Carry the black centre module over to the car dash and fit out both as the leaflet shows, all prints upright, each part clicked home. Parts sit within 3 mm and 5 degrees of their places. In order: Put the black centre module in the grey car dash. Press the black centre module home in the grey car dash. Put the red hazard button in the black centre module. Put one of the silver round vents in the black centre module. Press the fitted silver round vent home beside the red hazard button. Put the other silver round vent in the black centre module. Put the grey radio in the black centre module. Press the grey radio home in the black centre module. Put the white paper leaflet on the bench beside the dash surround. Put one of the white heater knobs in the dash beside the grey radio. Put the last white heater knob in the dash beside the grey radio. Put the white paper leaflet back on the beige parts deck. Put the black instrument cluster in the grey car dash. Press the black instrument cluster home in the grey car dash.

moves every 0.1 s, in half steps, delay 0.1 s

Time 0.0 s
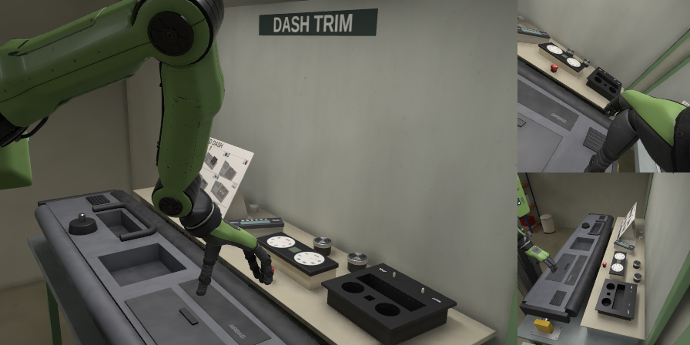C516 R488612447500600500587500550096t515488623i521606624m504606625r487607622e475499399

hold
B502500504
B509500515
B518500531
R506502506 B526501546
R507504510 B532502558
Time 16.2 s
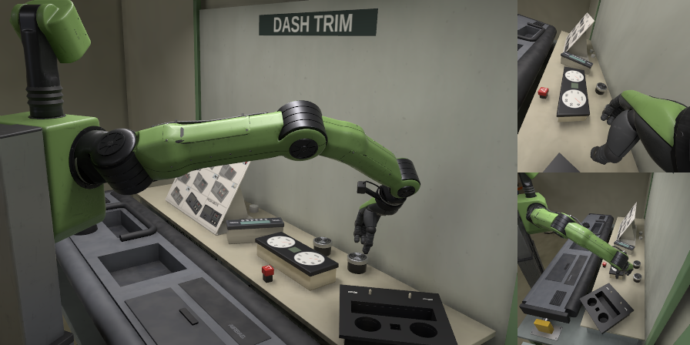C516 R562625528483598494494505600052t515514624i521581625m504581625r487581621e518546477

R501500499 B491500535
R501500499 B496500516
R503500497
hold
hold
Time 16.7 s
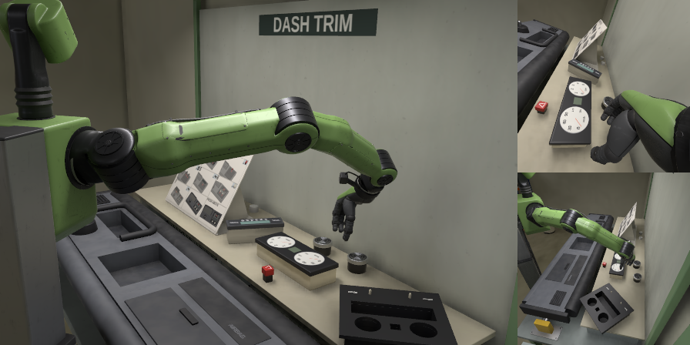C516 R556625540484598492485505599052t515514624i521581625m504581625r487581621e516546483

hold
hold
hold
R508504500504506499500t500497500i500503500m500503500r500503500
R517508497510514496500t500488500i500511500m500511500r500512500
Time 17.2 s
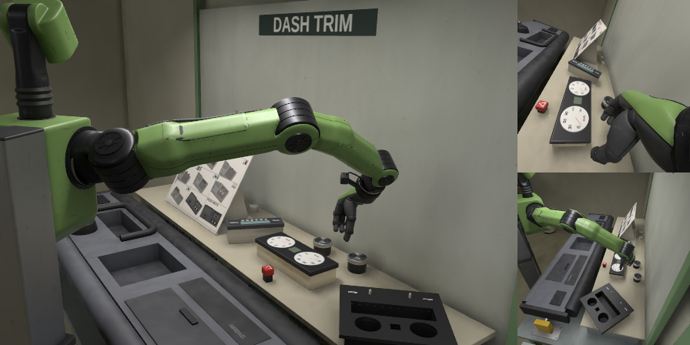C516 R556625539484598492485505599052t515514624i521581625m504581625r487581621e517546483

R524512496513520493500t500480500i500519500m500519500r500519500
R533516496517524492500r500516500
R535518496520528489500
R535518496520532489500
R535518496519532490500
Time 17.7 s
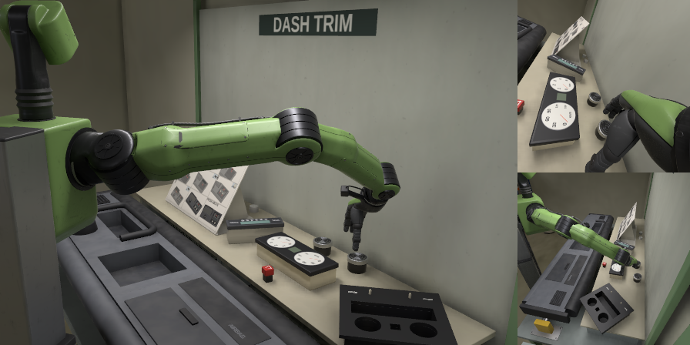C516 R564629539492599510507491599091t515493624i521600625m504600625r487600622e518551471

R535518496519532490500
R535518496517532492500
R534518495517534492500
R533516493517534492500
R530514493516534493500
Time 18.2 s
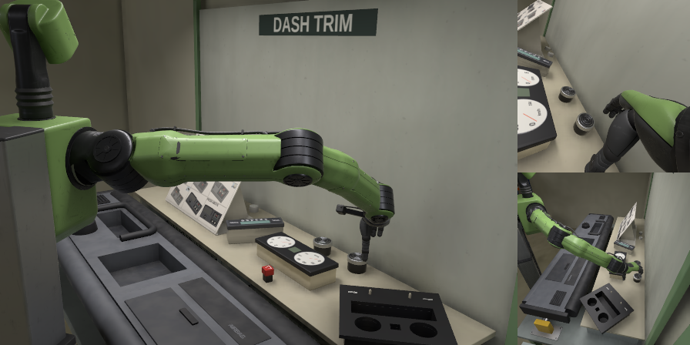C516 R573634539503597525532475591092t515493624i521600625m504600625r487601622e518558463

R528514492516534493500
R528514492516534493500
R528514492514536495500
R527512491513536496500
R524508490514536497500
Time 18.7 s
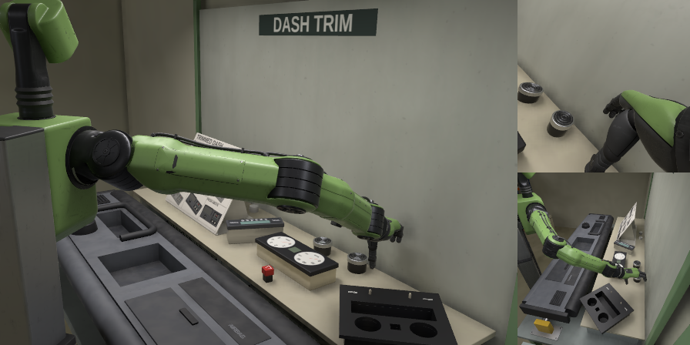C516 R582638537520591535560460570092t515493624i521600625m504600625r487601622e516571454

R521508490514536497500
R521508488511536497500
R520508486511536497500
R519506488511536500500
R517506486511536500500
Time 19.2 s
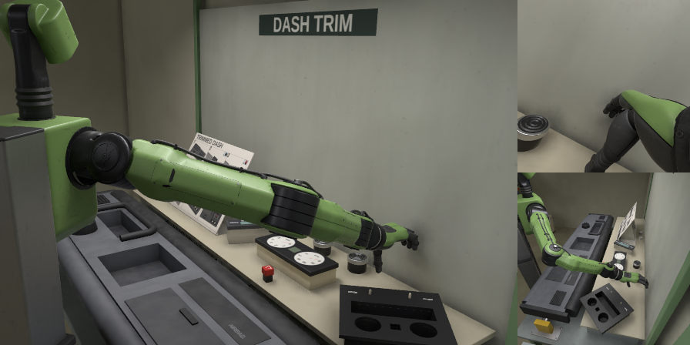C516 R589640533534587537578452541092t515493624i521600625m504600625r487601622e513582451

R516504485510536502500
R514504486510536502500
R514502486511536503500
R513500485510536504500
R512498483510538504500
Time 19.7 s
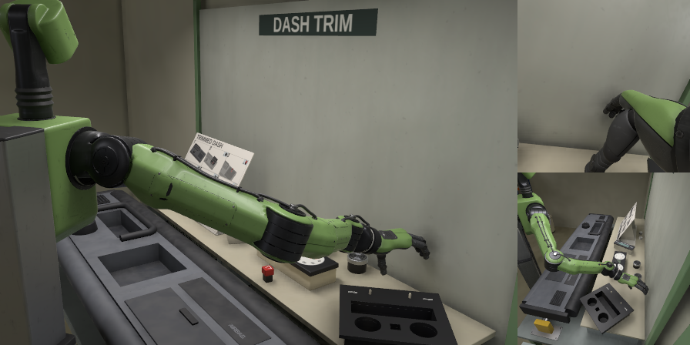C516 R593641529544584532587452508092t515493624i521600625m504600625r487601622e510593453

R510498485508538506500
R509498483508536506500
R507498482508534506500
R504498487504522504500
hold
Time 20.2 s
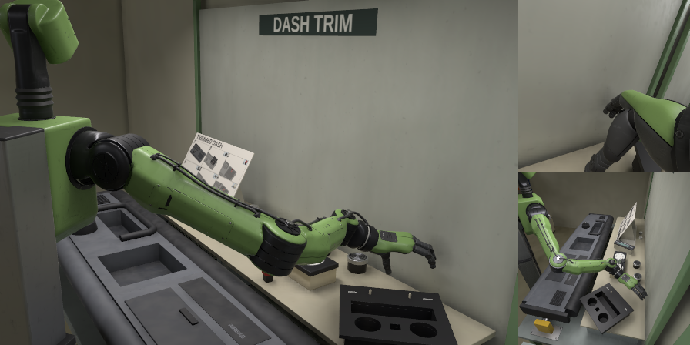C516 R596641524548584524587457475092t515493624i521600625m504600625r487601622e509600459

R499498499500500500500
hold
R500498500
R500498500500502500500
R502498493504514504500
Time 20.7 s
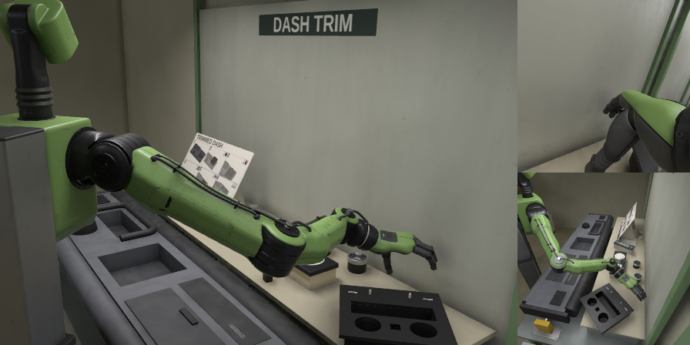C516 R596641524548584523587457474092t515493624i521600625m504600625r487601622e509600459

R504500485507528507500
R503498480508536509500
R500496480508536511500
R499496479508536511500
R499496479507536513500
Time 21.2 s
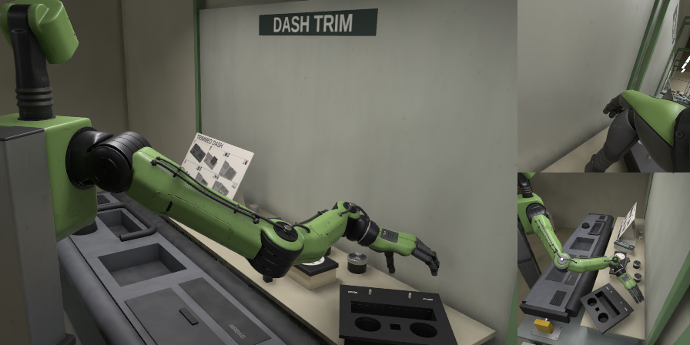C516 R597640520548586517580465452092t515493624i521600625m504600625r487601622e508603465

R498494477507536513500
R495494477507534513500
R492494477507534513500
R492492477507534513500
R490494479508534514500
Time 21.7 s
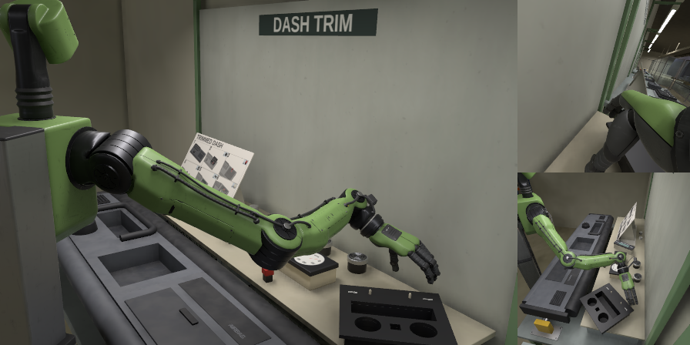C516 R595639514540591508561479424092t515493624i521600625m504600625r487601622e508603477

R488494479508536514500
R486494477507534516500
R485494476507534516500
R483494477507534516500
R482494479507534516500
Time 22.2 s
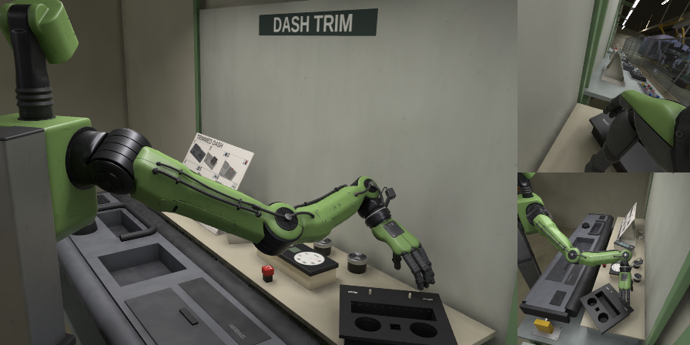C516 R592638508529596503535492407092t515493624i521600625m504600625r487601622e510599485

R481494477507534516500
R478496477507534516500
R476496476505534517500
R475496477505532517500
R476494478505530517500
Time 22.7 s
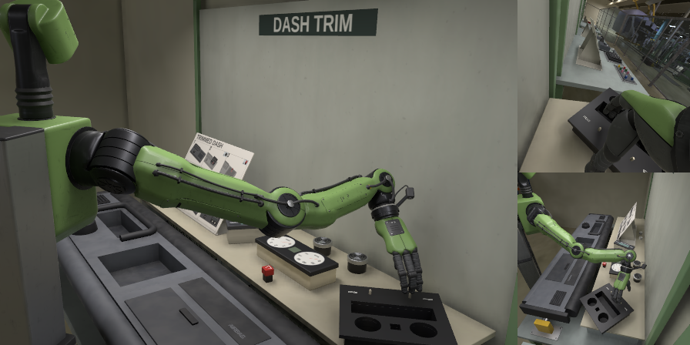C516 R586637502515599502505502400092t515493624i521600625m504600625r487601622e512592492

R476494481505528514500
R479496484504524513500
R483498486503518509500
R487498490501512507500
R492498494501506504500
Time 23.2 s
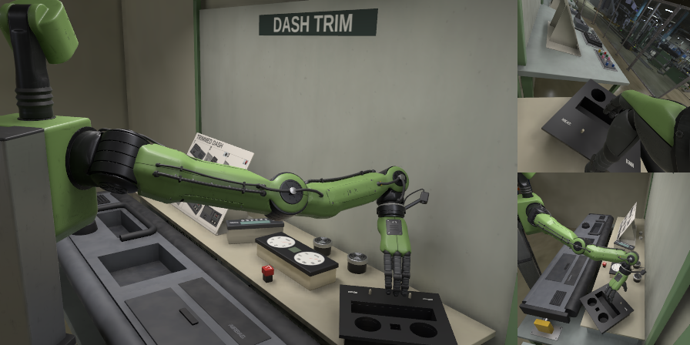C516 R581636498505600504484505401092t515493624i521600625m504600625r487601622e513586494

hold
R499498499500502500500
hold
hold
hold
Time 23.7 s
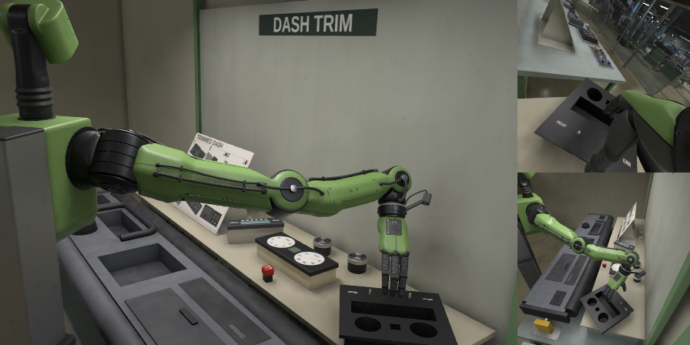C516 R579636497503600505480505402092t515493624i521600625m504600625r487601622e513585494

R497520503496500499500
R494540506493498496500
R494550506492498494500
R496546504493498493500
R499534501494498494500
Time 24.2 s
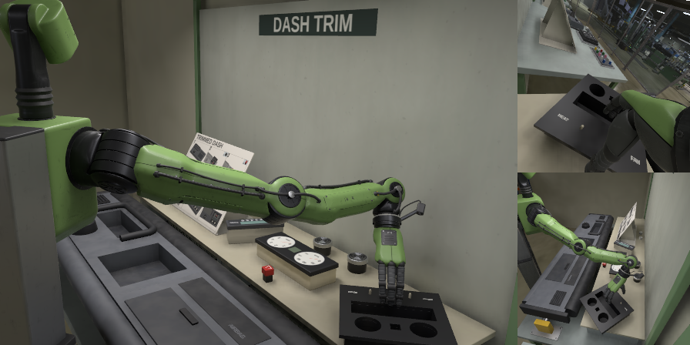C516 R579645498507600500482501402092t515493624i521600625m504600625r487601622e511591495

R499520501497498497500
R500510500
hold
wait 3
Rt500505500i500495500m500496500r500496500
Rt500513500i500487500m500488500r500488500
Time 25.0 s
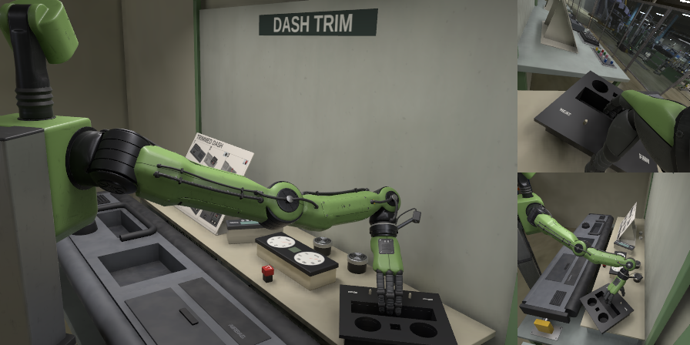C516 R579648498508600499483500402090t515494624i521599625m504599625r487600622e511592495

Rt500512500i500488500m500488500r500488500
Rt500511500i500488500m500488500r500488500
Rt500503500i500499500m501500500r500495500
Rt501520499i500490500m500497499
Rt502538495i499481499m500492499r500496500
Rt503547490i499475497m500488498r501494500
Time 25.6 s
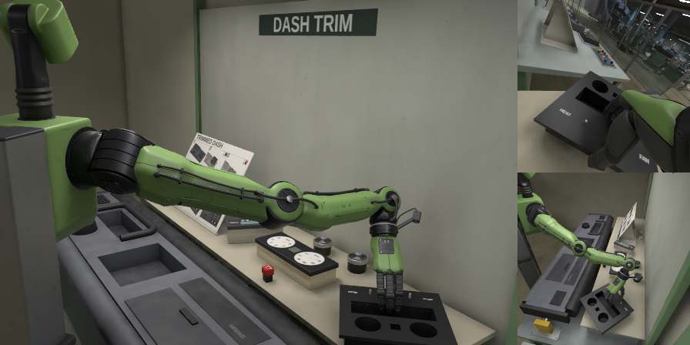C516 R579648498508600499483500402067t515505624i521587625m504588625r487587622e511592495

Rr501493500
Rt504547488i499472496m500485498
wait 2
Rt503547488
hold
R499494499t503545489i500473496m501487498e500494500
R499482499t503543490i500475496r500494500e500484500
R499468499t502541491i500476497m500488498e500470500
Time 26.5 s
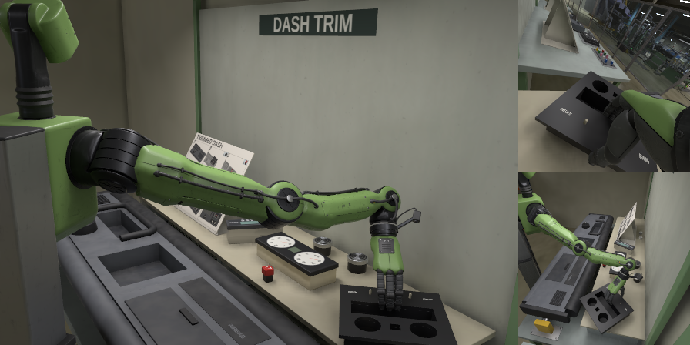C516 R579647498508600499483500401065t516507625i521587625m504587625r487587622e511591495

R497452500t502539492e500462497
R494436500499500499500t501538492i500477497r500495499e500460494
R494438500t501538493m501489499e500460494
R494448497497500500500e500460497
R493456498r501494500e499462499
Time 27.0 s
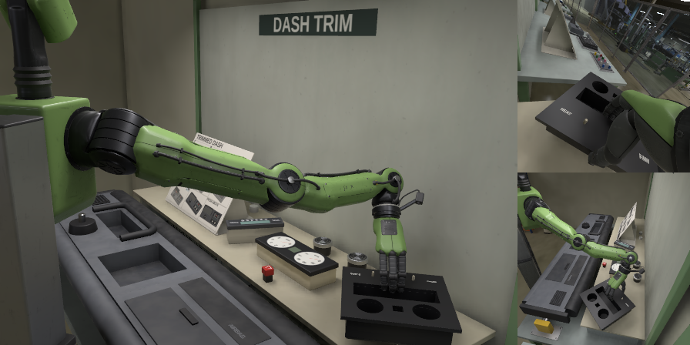C516 R579635498509600499483501402065t516506625i521587625m504587626r487587622e511580495

R493450498496500501500t501542491i499475497m500487498e500460497
R493448498t501543491e500460497
R494448497t501543490i499474496e500460497
R494454497e500462497
R494454497e500462497
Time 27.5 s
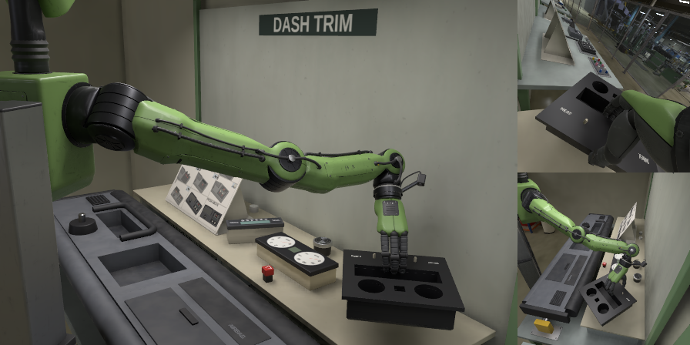C516 R579623498509600499483501402065t516507624i521587625m504587626r487587622e511568495

R493454498e499462499
R493452498e500460497
R493450498t501542491i500475497e500460497
R494448497t501541492e500460497
R494452497e500460497
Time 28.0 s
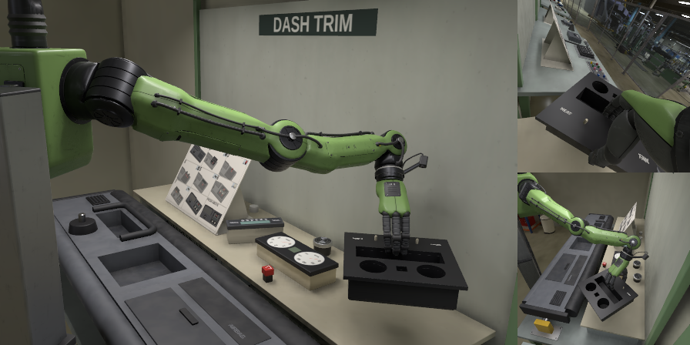C516 R579612498509600499483500402065t516507624i521587626m504587626r487587622e511557495

R494454497e499460499
R493460498t500540492i499476497m501488498e497462500
R493470498t501543491i499475497m501487498e497470500
Rt501544490i499474497
Ri500474496e499500499
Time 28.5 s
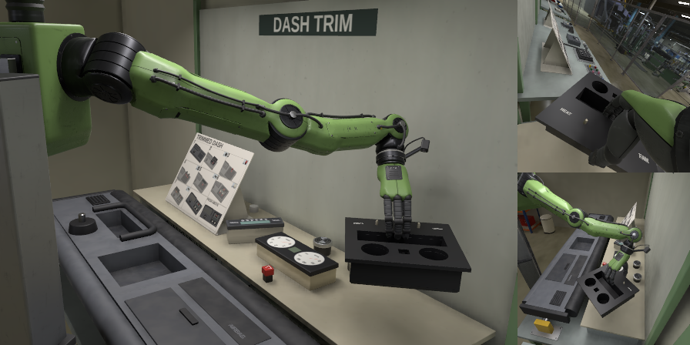C516 R579605498509600499483501402065t515507625i521587626m505587626r487587622e511549495

R496492499e499496499
Ri499473496e497482503
Ri499474496e497484503
R493492498
R494492500
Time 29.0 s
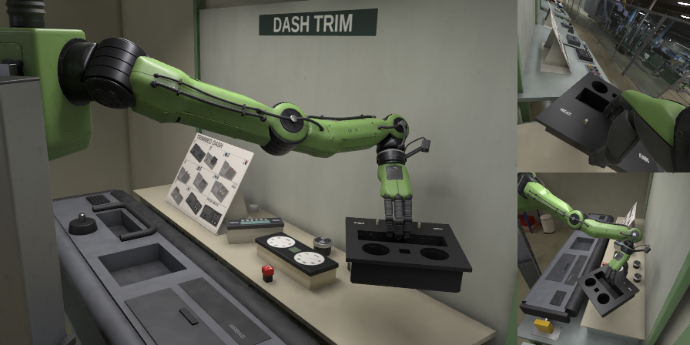C516 R579604498509600499483500402065t515507624i521586626m505587626r488588622e511550495

R497492500496500501500
R496492499t502542491i499475497e501510496 B495500503
Re499492501 B485500510
Re497484503 B472500519
Rt502544490i499474496e497486503 B461499528
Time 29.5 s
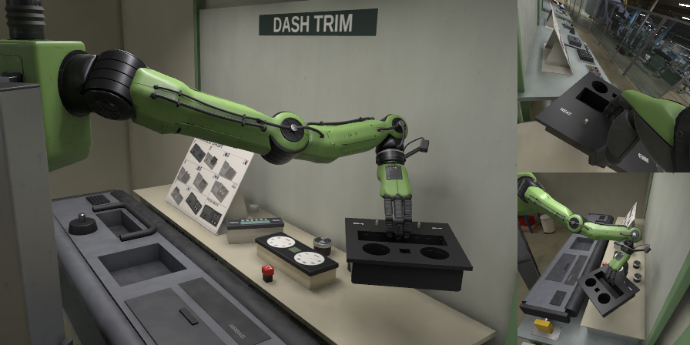C516 R578605498509600499485500401065t515507624i521586626m505587626r488587622e509554491

R487490493e496486504 B451498535
B443498539
Rt502543491e499496501 B437498541
Rt502542491i500475497e497496500 B435497543
R497490494e497484503 B436497543
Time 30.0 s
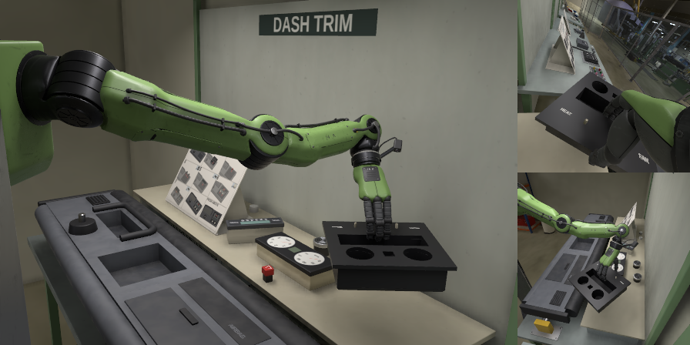C516 R564604495509600500500500400065t515507624i521587626m505587626r487587622e498554479

Re497486503 B439498540
Rt503544490i499474496e497486503 B444498536
Re497486503 B451498533
Re497486503 B461499526
R497496500e496486501 B473499516
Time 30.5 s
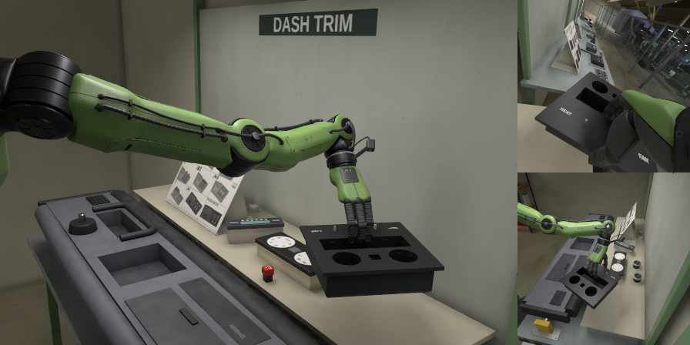C516 R553604491509600502512501401065t515507624i521587626m505587626r488587622e490554468

R497494497t502542491i500475497e497484500 B485499509
B495500505
Re497494500 B501500510
Rt502543490i499474496m500487497e497496500 B502500522
R494492503e496484501 B502500536
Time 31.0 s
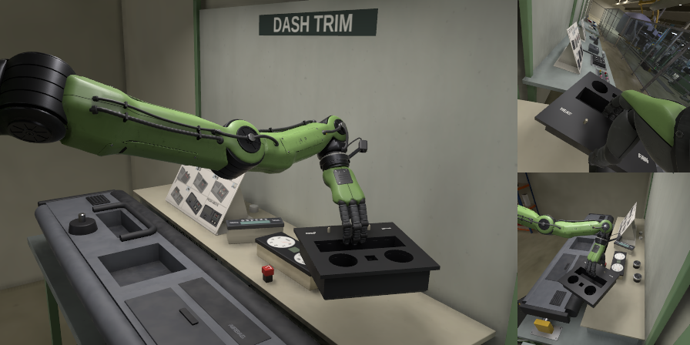C516 R549604495508600502517500402065t515507624i522586626m505587626r488587622e487554467

Rt502544490 B502500548
Re497496500 B503500557
R490494498e497498500 B503500565
Rt502542491i499475497e496484501 B503500571
R493494498e496486501 B503500576
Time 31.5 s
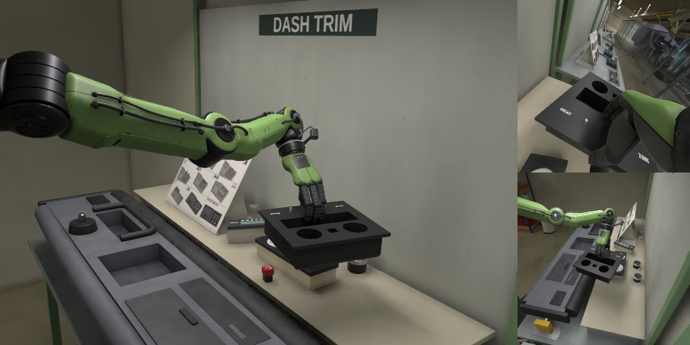C516 R529604527508600504536500407065t515507624i521586626m505587625r488587622e475554485

Rt502541492i499476497m500488498r500494499 B503500578
R492492494496500499500t502543490i499474496m500487497e497496500 B503500579
Re499496499 B503500577
Rt502544490m500487498r500493500e497484500 B504500574
R499494493e497486500 B504500569
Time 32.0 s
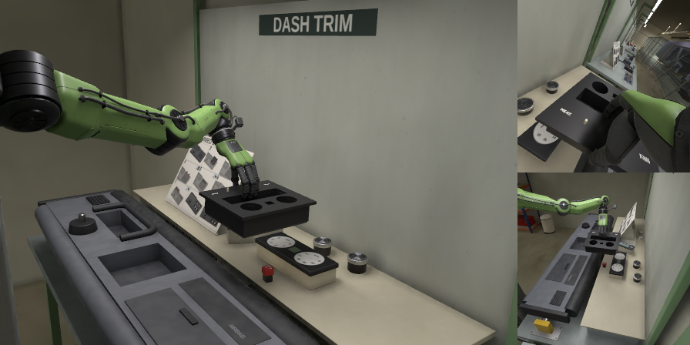C516 R482604569507600506563500422065t515507624i520586626m504587625r487587622e441554515

Re497486500 B503500562
Rt502543491r501494500e497486500 B502500553
R500492492t502542491i500475497e497486500 B502500542
R503492492e497484500 B501500531
R504494493t502543490i500474496 B501500519
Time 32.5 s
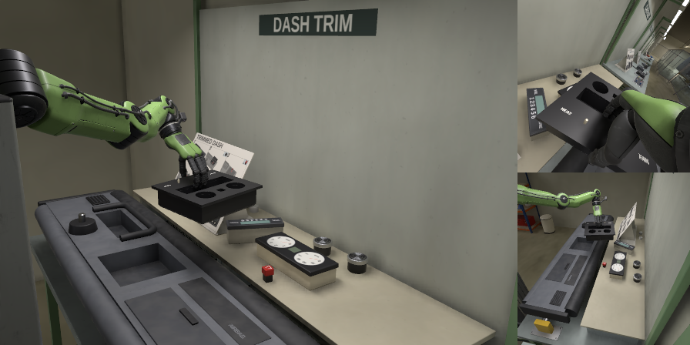C516 R451604586506600507576500435065t516507624i521586626m504587625r487587622e422554525

R504494493e499492499
R503496492
Re500490500
Re499496499
Rt501541491i500475497e497482500
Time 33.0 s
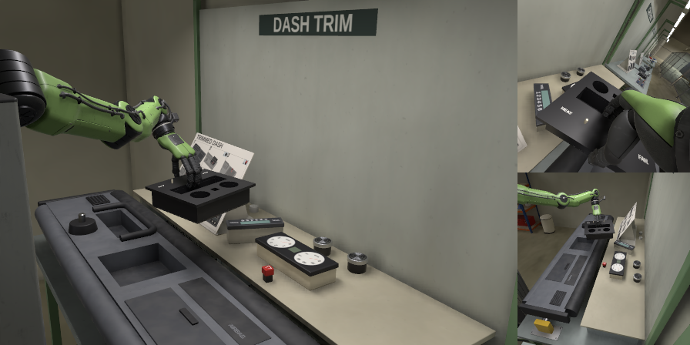C516 R448604587505600507577500436065t516507624i521587626m504587626r487587622e418554526

Re496484499
Rt500540492i500476497m501488498r500495499e496484499
Re496484499
Re496484499
Ri499477497r500494500e496484499
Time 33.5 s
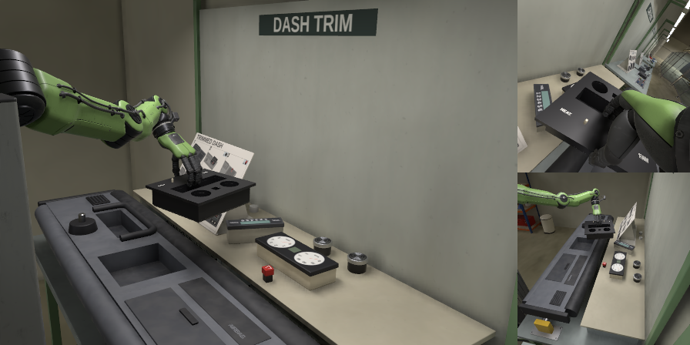C516 R448604587505600507577500436065t515507624i521586626m504587626r487588622e418554526

R497494497
Re500500500
R499490496
R500478494e503486500
R499466493e501472499
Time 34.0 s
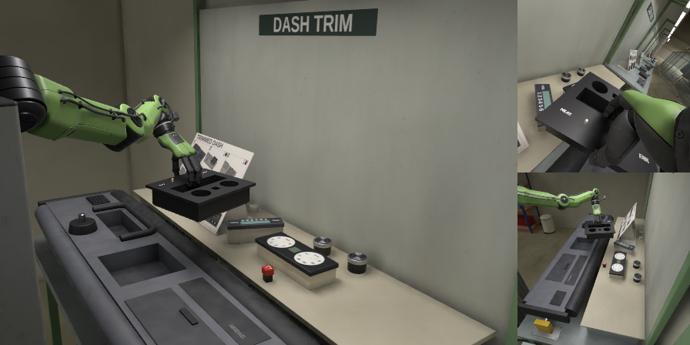C516 R448603588505600507577501436065t514507624i521587626m504587626r487588622e418555526

R499458493e501464499
R499460493e501468499
R497474494
R499488496
hold
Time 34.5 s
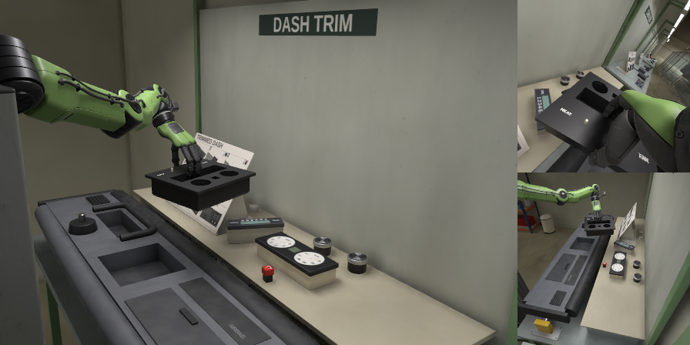C516 R448597588505600507577501436065t514507624i521587626m504587626r487588622e418549526

hold
Rt502540492i500476497
hold
R493500496496496496500
R482512498494488494500
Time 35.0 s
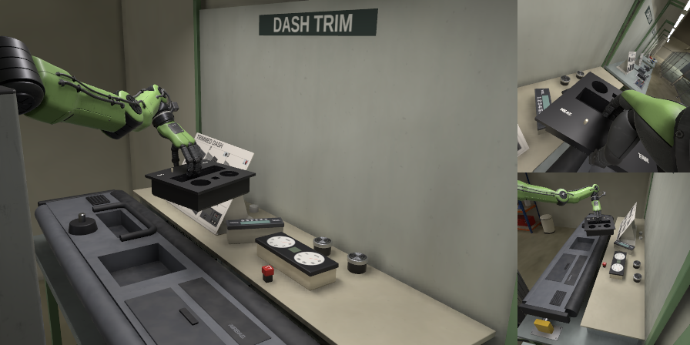C516 R447597588505600507578500437065t515507624i521587626m504587626r487588622e418549526

R463526499493480493500
R452536499493472493500e489542483
R442544495494466491500e488546476
R438544488494464491500
R435546479494464491500e499562462
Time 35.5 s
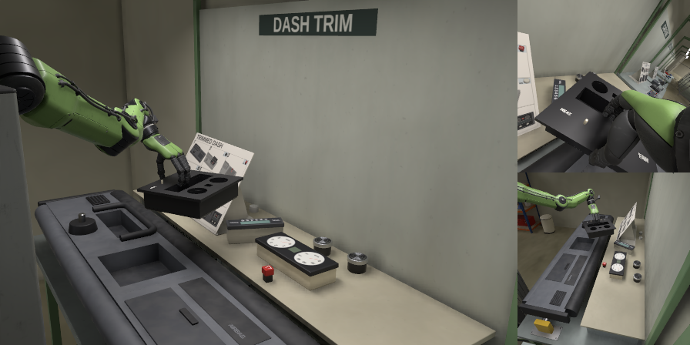C516 R435609588508599506592495461065t515507624i521586626m504587626r487588622e416562521

R440542475494464491500
R444538468497462491500t503542491i499475497e512548452
R445540458499462493500e518548447
R450532454500462494500
R454534447499462496500
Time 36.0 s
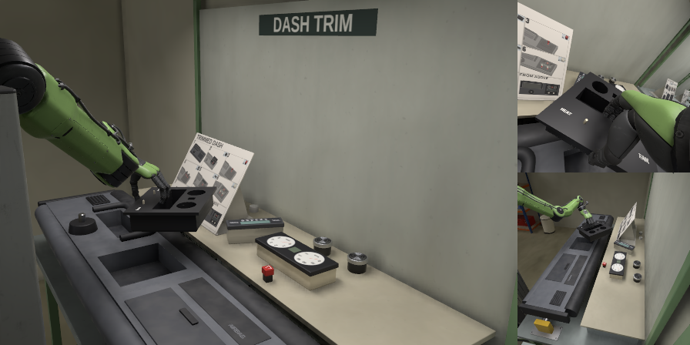C516 R419621581509599508599491495065t516507624i521587626m504587626r487587622e419576510

R461530446499462496500
R467530443500462497500
R471530439501464499500
R474530436500464500500
R477532436499464501500t501541492r501494499
